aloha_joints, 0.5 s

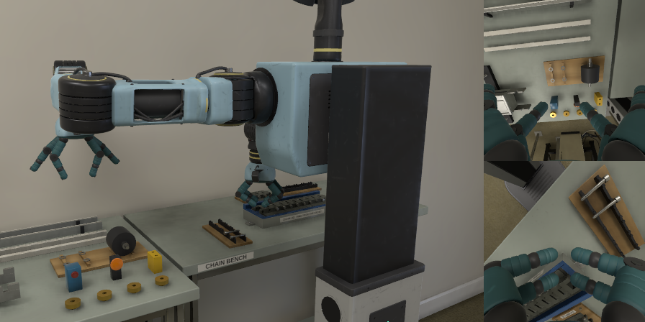R joints 58 17 -86 118 60 -100 49, 291 11 75, 1 -2 -100, 67 74 -1, 14, tips 19 -15 109, 19 15 109, -19 15 109, -19 -15 109. L joints 89 96 -82 109 -88 97 -83, 372 475 221, 0 0 -100, -11 -99 0, 112, tips 19 92 115, 19 -92 115, -19 -32 131, -19 31 132. Torso joints 764. Base. Camera -739 708 483, 83 -51 -22, -52 -85 1
[1.553, 1.675, -1.430, 1.896, -1.532, 1.690, -1.453, 1.00, 0.019, 0.092, 0.115, 0.019, -0.092, 0.115, -0.019, -0.032, 0.131, -0.019, 0.031, 0.132, 1.014, 0.296, -1.495, 2.058, 1.041, -1.751, 0.858, 0.12, 0.019, -0.015, 0.109, 0.019, 0.015, 0.109, -0.019, 0.015, 0.109, -0.019, -0.015, 0.109, 0.764, 0.000, 0.000, 0.000]

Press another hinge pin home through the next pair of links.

[1.551, 1.675, -1.433, 1.896, -1.533, 1.684, -1.453, 1.00, 0.019, 0.092, 0.115, 0.019, -0.091, 0.115, -0.019, -0.032, 0.131, -0.019, 0.031, 0.131, 0.992, 0.082, -1.495, 1.861, 1.005, -1.776, 1.264, 0.13, 0.019, -0.015, 0.109, 0.019, 0.016, 0.110, -0.019, 0.015, 0.109, -0.019, -0.015, 0.109, 0.766, 0.000, 0.000, 0.000]
